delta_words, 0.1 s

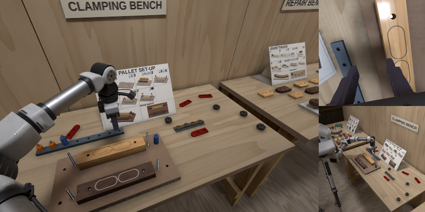R -185 433 480, 0 100 0, 35 0 -94, 44. Base. Head -18 36. Camera 583, 0 58 81, 100 0 0

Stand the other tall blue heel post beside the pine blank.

R left 53 down 8 near 1 tipaway 0 open 1 B500500500
